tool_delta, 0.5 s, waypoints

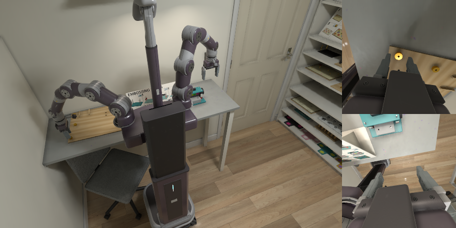R 239 765 1301, 1 100 0, 94 -1 34, 94. L -794 1039 1042, 1 100 0, -33 0 94, 46. Base. Camera 1094, -3 65 76, 100 5 0

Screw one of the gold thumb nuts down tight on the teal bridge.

R500500500 L497501529500501500500 B500500500
